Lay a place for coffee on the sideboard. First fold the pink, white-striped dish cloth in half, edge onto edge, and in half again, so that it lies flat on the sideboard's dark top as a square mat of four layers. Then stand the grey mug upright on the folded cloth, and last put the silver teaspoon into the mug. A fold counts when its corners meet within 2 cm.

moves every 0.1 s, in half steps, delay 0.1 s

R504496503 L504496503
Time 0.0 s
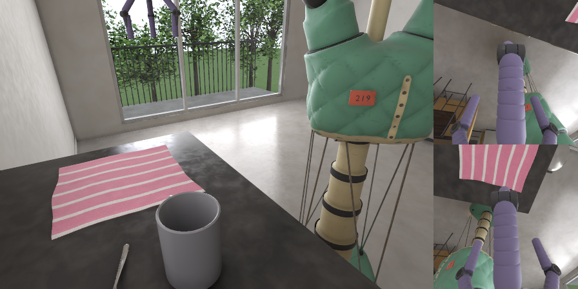C525 R462502414500600500405500530102e525398459 L556491334500600500404500530102e626406382

R504500503 L504500503
R504512501e495518495 L504512503e494520497
R504528501e495534495 L504528503e494536497
R504544501e495550495 L504544501e494550497
R504552501e493554495 L504552501e495554495
R502550502e494552497 L504552501e495554495
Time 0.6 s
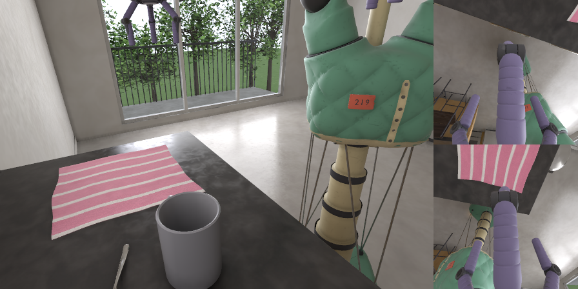C525 R462508414500600500404500530102e525405459 L556497334500600500404500530102e626413382

R502548502e494552497 L504550503e494554497
R502544502e496552497 L502546502e496554497
R504544503e496552497 L504546503e496554497
R504546503e496552497 L504546503e496556497
R504548501e496556497 L504548503e496558497
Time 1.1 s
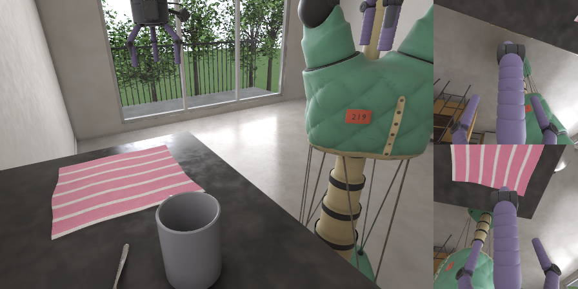C525 R462519414500600500405500530102e524416459 L556508334500600500405500530102e626424382

R504552501e497558495 L502552500e496560497
R504548501e496558497 L502550500e496558497
R504546503e496554497 L504548503e496556497
R502542502e498552498 L504542503e496554499
R502534502e500548498 L504534503e498552502
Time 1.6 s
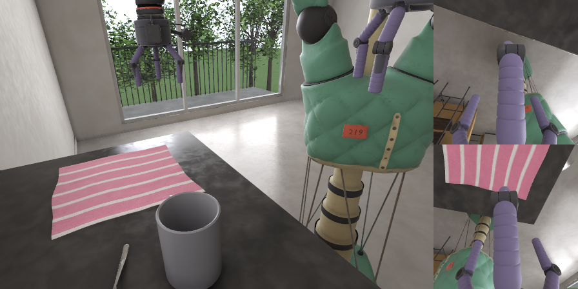C525 R462529414500600500405500530102e524425459 L556519334500600500404500530102e626433382

Re498534498
R504504501
hold
hold
hold
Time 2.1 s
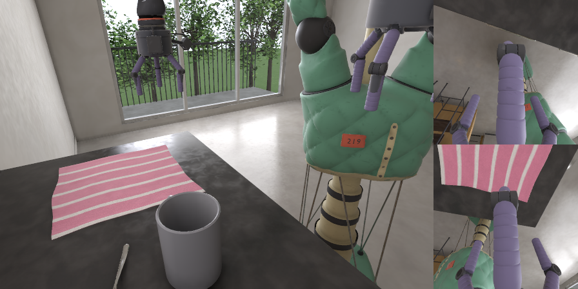C525 R462534414500600500405500530102e525431459 L556523334500600500405500530102e626439382

hold
R501502504500502502495 L490506508500502502496
R499508506497502504489 L477514516497502504489
R498520510497506506500 L452528530497506506500
R494530513495508507482 L432540539495508507484
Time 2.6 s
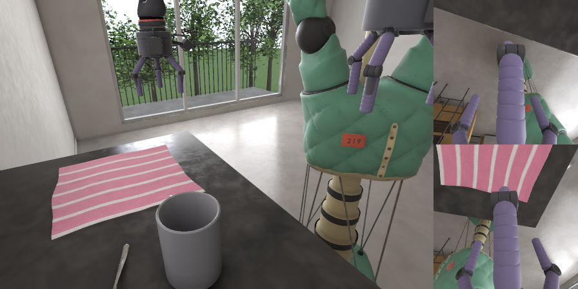C525 R462535414499600500405499530102e525431459 L555524335499600500405500530100e625439382

R493538517495510507500 L414550548495510507500
R493540519492510509480 L404554552492510509493
R493540519492510511500 L401556556492510511500
R493540519492512511493 L401558556492510511493
R493540519494512511500 L401558556494512511500
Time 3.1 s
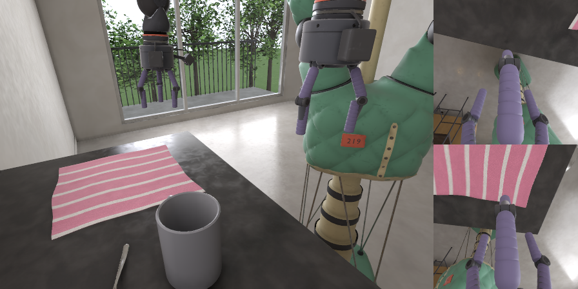C525 R460543417494600496407496537077e524433461 L536535345494600496407496537077e613445386

R493542519494512511493 L399558555494512511492
R493544519494510509500 L399558555494512513500
R491542519492510509493 L399558555492512513493
R492540521492510509500 L401556556492510513500
R492540521494512511492 L401556556492510511493
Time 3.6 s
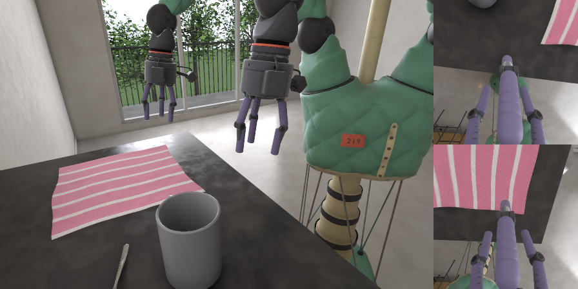C525 R457554422485599491412491546056e522436462 L511550358485599491412491546056e596459393

R493542519494512511500 L399556555494512511500
R493542519494512511494 L399556554494512511493
R493540517492510511500 L404554552494512511500
R493536517494510509500 L412550550494510511500
R496526513495508507497 L432538539494508509500
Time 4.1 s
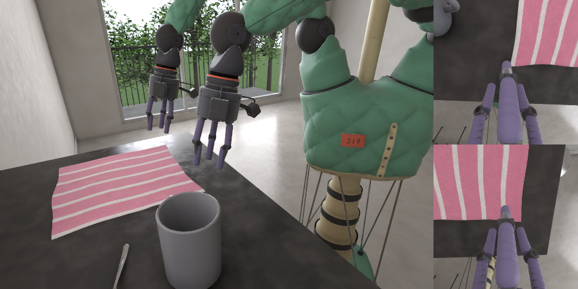C525 R455564426477596488417487554043e520440462 L489563370478597489417487554042e582478402

R496518510 L452526528495506507500
R499508506497502504500 L475512514497502506500
L491502507499500504497
hold
hold
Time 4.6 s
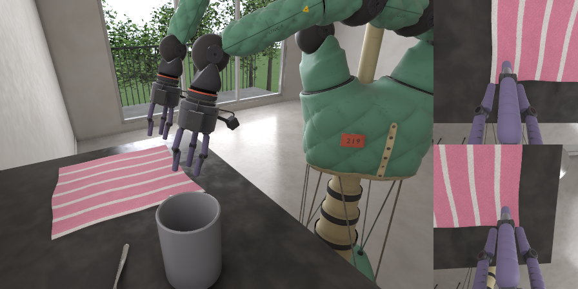C525 R454568427474596487419486556040e519442462 L481568374474596487419486556042e578486405

hold
hold
hold
L506496503
R504496501
R506492501
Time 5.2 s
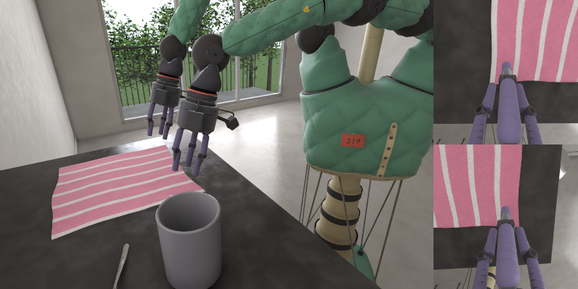C525 R454568427474596487419485556040e519442463 L481568374474596487419485556039e579486405

hold
hold
R504496503
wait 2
R502508500 L504508501
R500520498 L504518499
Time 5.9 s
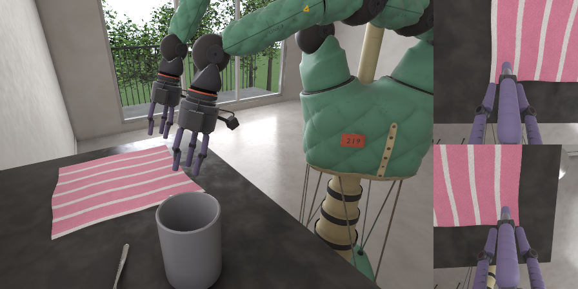C525 R454567427474596487419485556040e519441463 L481568374474596487419485556039e578486405

R501538496 L502534498
R499546494 L501542496
R501544496 L502540498
R500532498 L504534499
R504520501 L504520501
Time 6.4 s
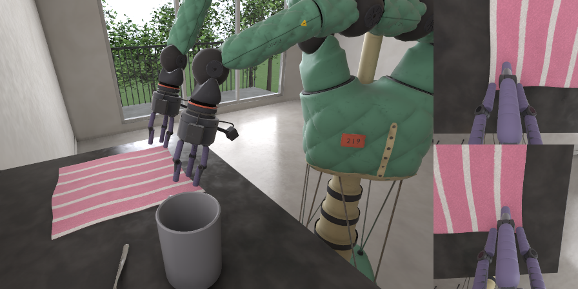C525 R453575426474596487419486556040e515447461 L480576373474596487419485556039e578493405

R504512503 L508514503
R511506506 L513504506
R521506510 L523506510
R536506516 L535506518
R549506523 L548506525
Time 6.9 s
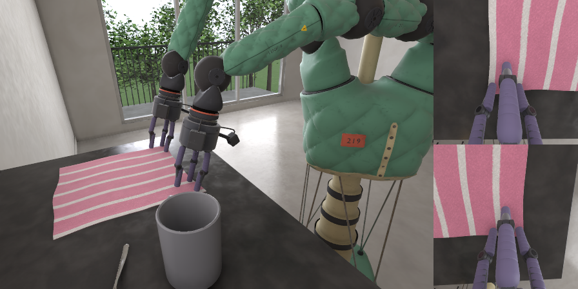C525 R454578427473595486419485556040e515448461 L481578374473595487419485556039e578492405

R558506528 L556506528
R558506528 L558506530
R550506525 L550506525
R539506519 L539504521
R528500513502500498500 L528500513
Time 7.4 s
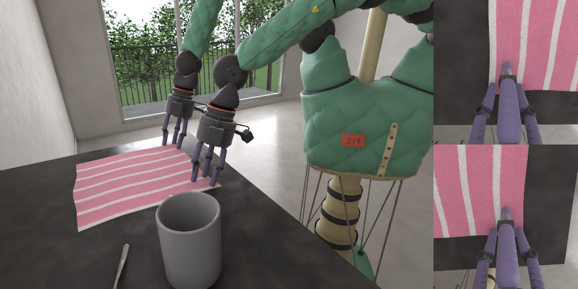C525 R464578432473595486419485557039e522446464 L491578379473595487419485556039e583476403

R520494512503500494500 L521494510501500494500
R516490513508500487500 L519490505506500487500
R513486517511500482500 L520486503510500479500
R513486519515500474500 L522486500515500474500
R515490519515500470500 L524488500515500470500
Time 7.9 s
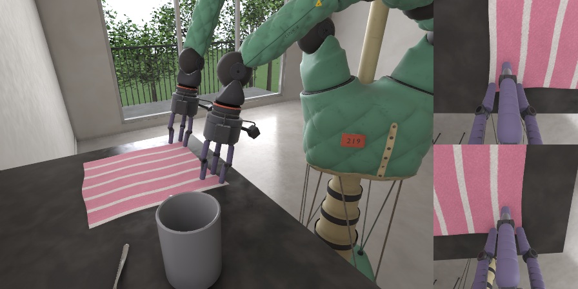C525 R467577434479597490418488556040e521444464 L495577380479597490418488556039e583475403

R514492515513500472500 L522492502515500472500
R510496510510500477500 L518494501510500477500
R507496507 L512496502506500487500
L510496502
hold
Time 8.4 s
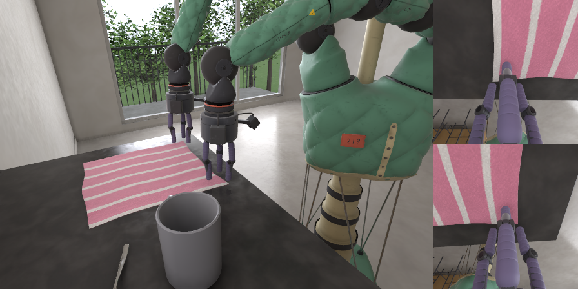C525 R469576437497600499417498555040e516443462 L499576380498600499417499555039e580485403

hold
hold
hold
hold
L504494503
L506492503
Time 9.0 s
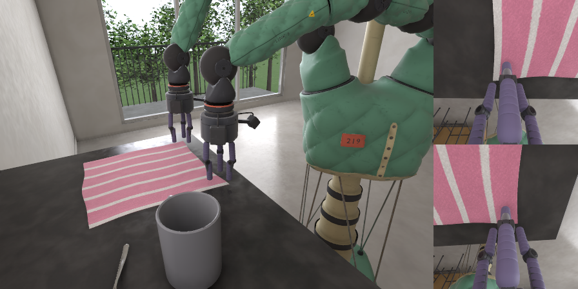C525 R469576437497600499417498555040e516443462 L499576380498600499417499555039e580485403

hold
hold
hold
R504500501 L506504503
R506504501500498500500 L510510502
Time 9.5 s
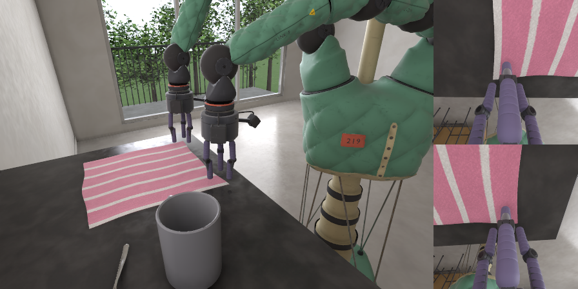C525 R469576437497600499417498555040e516443462 L499576380498600499417499555039e580484403

R508512501 L510516502
R506516501 L508518501
R506514501 L506516503
R502510500 L504512503
R502504500 L504504501
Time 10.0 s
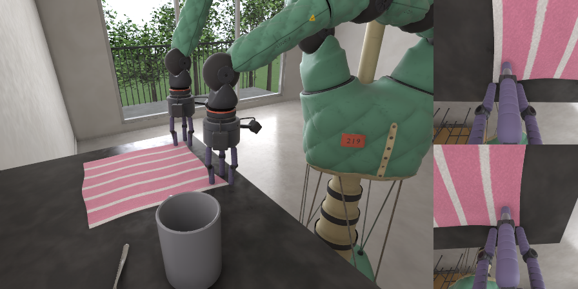C525 R470579437497600499416498555040e515445462 L500579380498600499417499555039e580485403

hold
hold
R502504500500500500490 L502504502500500500490
hold
hold
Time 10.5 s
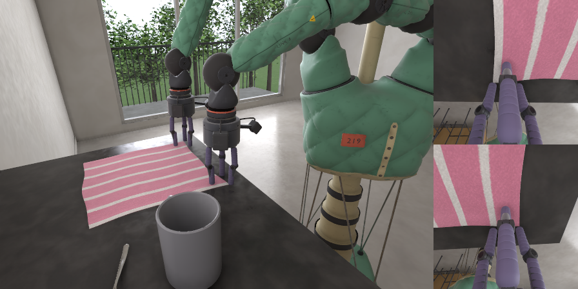C525 R470579437497600499416498555040e514446462 L500579380498600498416499555039e580486403

L504504503
hold
hold
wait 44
R504504503498500500490 L506504503502500500490
hold
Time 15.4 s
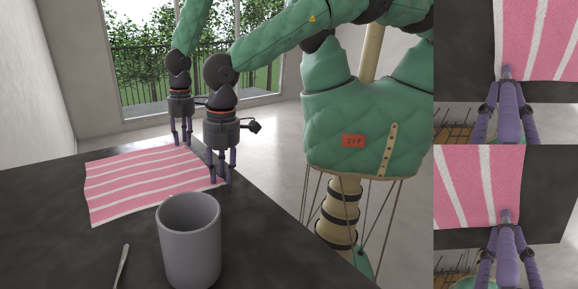C525 R470579437497600499416498555030e514446462 L500579380498600498416499555029e580486403

hold
R504504501
hold
L504504503
hold
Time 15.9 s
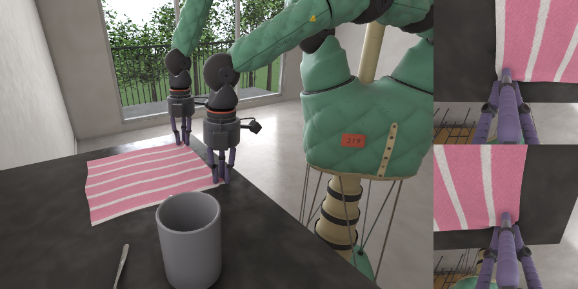C525 R470579437497600499417498555020e514445462 L500579380498600499416499555019e580485403

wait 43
R504504501500500498490 L504504503500500500490
L504506503
hold
hold
hold
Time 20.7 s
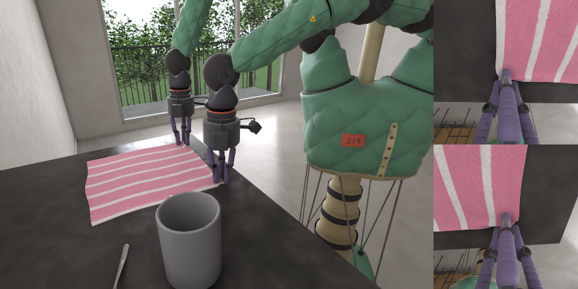C525 R470579437497600499417498555014e514446462 L500580380498600499416499555009e580486403

hold
R506504501500500500495 L506504503500500500495
R506504501500500500495 L506506503500500500495
R506504501
hold
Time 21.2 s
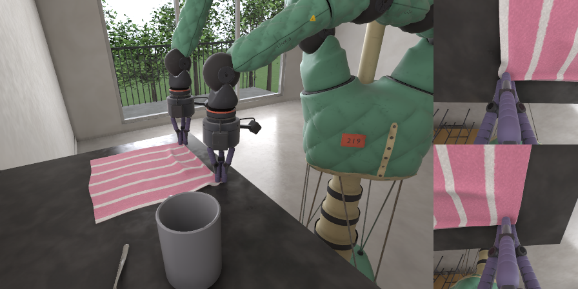C525 R470580437497600499417498555005e514446462 L500579380497600499416498555004e580485403

hold
R504504501500498500490
L505508505500500498490
hold
R506504503500500498500
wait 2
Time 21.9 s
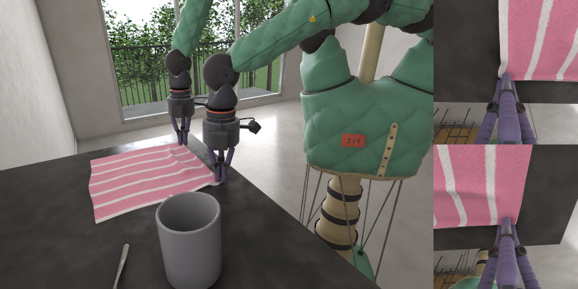C525 R470580437497600499416498555005e514446462 L500579380497600499416499555004e580486403

hold
L508508503
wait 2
R508498503 L508502503
R510490504 L511492506
R513474506 L515478509
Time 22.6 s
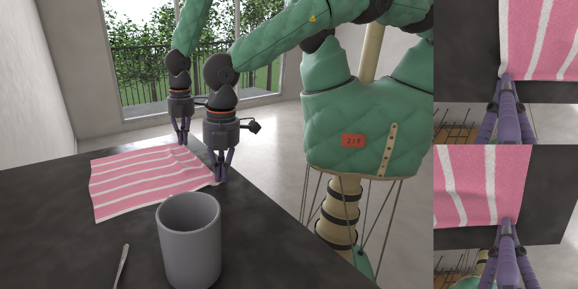C525 R470580437497600499416499555005e514445462 L500579380497600499416499555004e580485403

R515456509 L519460509
R522438512 L526442513
R532430516 L534428516
R541424521 L543422520500500498500
R548422525500500498500 L549420523
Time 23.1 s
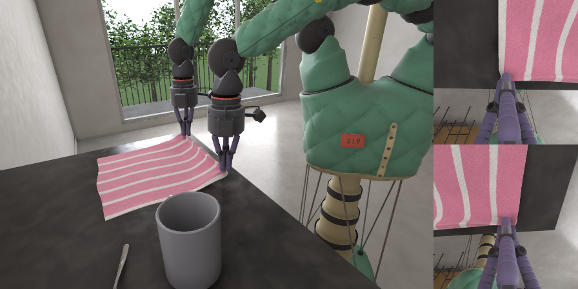C525 R474569439497600499416498555005e523436466 L504570382497600499416499555004e585470403

R552420527 L552418525
R552418527503500496500 L554416528503500496500
R550420527 L554420528
R548426525 L548426525
R539442521 L539442519
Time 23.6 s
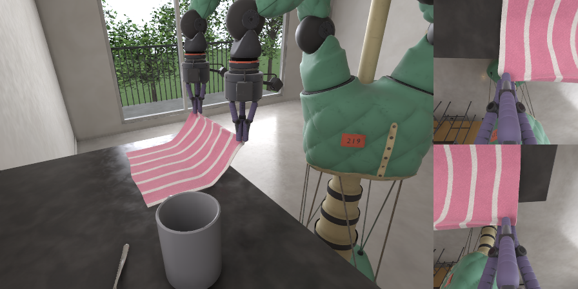C525 R485553444498600499416499555005e540425472 L515553388499600500416499555004e594452405

R528458515500500498500 L528458515
R515476509 L517476509
hold
hold
hold
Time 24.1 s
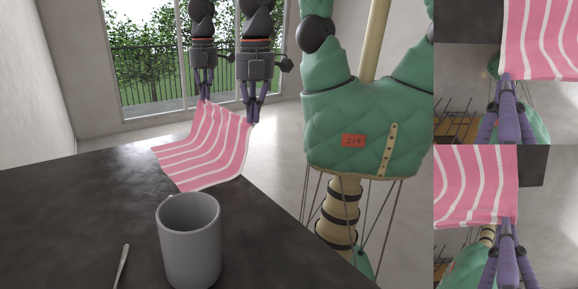C525 R489546446500600500416500555005e545422474 L519546390500600500416500555004e597447406

hold
hold
hold
R494500499 L494500497498500502500
R483504493500498500500 L483504493497500504500
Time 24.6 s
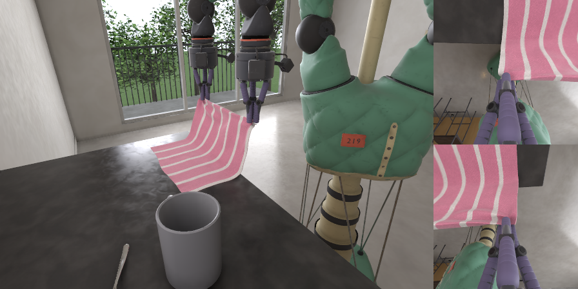C525 R489546446500600500416500555005e545422474 L519546390500600500416500555004e597447406

R464514486 L466514486495498507500
R449524479500496500500 L453524480494496511500
R441538476 L443538476493496515500
R439546475 L442546474491498517500
R441554476 L444554474491500517500
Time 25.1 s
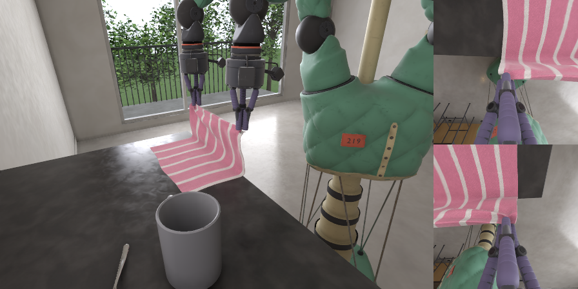C525 R480551442501600500415501553004e533428469 L510551386493600496415496553004e592455405

R443558476 L445558476491500517500
R447562479 L449562477491500515500
R451562479 L451562477492500513500
R454558482 L457558480494500513500
R458554483 L460554483494500513500
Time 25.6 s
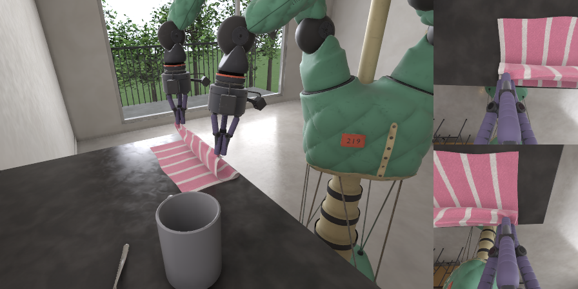C525 R468564437501600500415501553004e520437464 L499564381484598491416491554004e586466404

R464548486 L466546484494500511500
R470542489 L470540487494500509500
R477532492 L477528490497500508500
R485520495 L485518493497500506500
R492508497 L494508497
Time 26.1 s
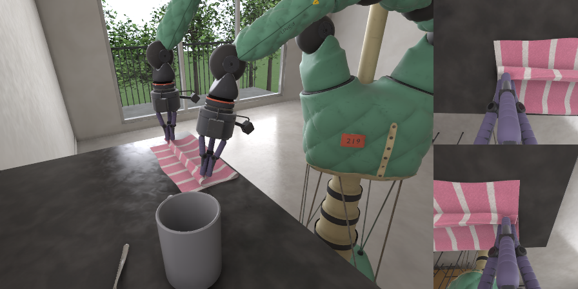C525 R460575434500600500415500553004e511447460 L491574378477597488417487554004e582477404

hold
hold
hold
R500496502497500508500 L502496500497500504500
R498496500493500515500 L502496500497500506500
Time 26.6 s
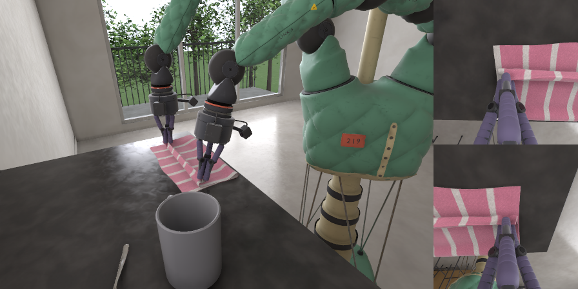C525 R458576433499600499415500553004e510448460 L489576377475596487417486554004e582479404

R496496499488500524500 L502496500494500509500
R496496499484500532500 L504496501494500511500
R494494499482500535500 L504498501494500513500
R494494497482500535500 L502496500494500513500
R494494497483500529500 L502498500494500511500
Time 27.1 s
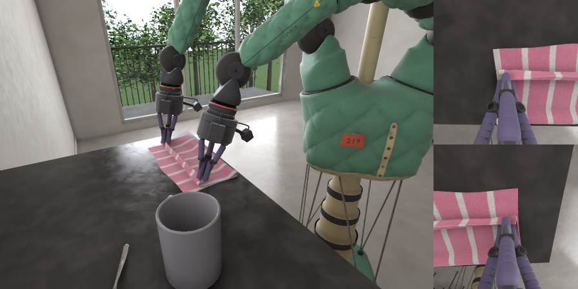C525 R457576433480597490416489554004e514445462 L489576377469594484418482555004e583475404

R496494497486500524500 L502496500494500509500
R498496500491500517500
hold
R502496500
hold
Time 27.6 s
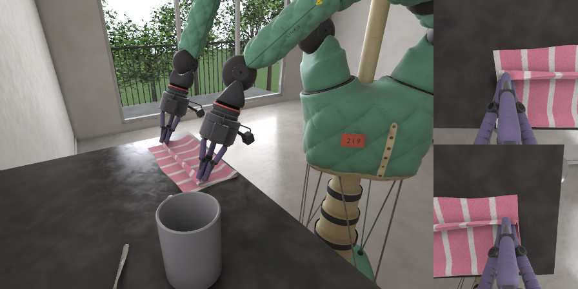C525 R456576432467593482418481555004e520446465 L489576377464591481419480555003e584473404

hold
R498488500 L500492500
R494480497 L496486497
R487470494 L493478495
R482468489 L489478492
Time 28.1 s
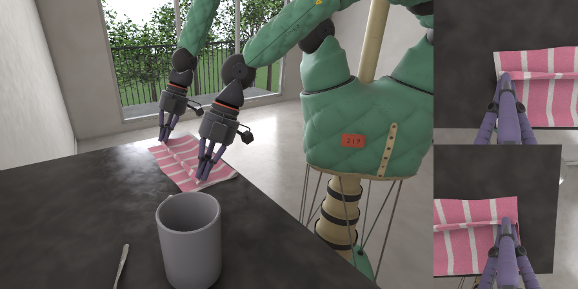C525 R455574432467593482418481555004e520444465 L488575377464591481419480555003e584473404

R476476488 L485484491
R476490488 L481494491
R481510491 L483504491
R487520494 L487510492
R494520497 L495512495
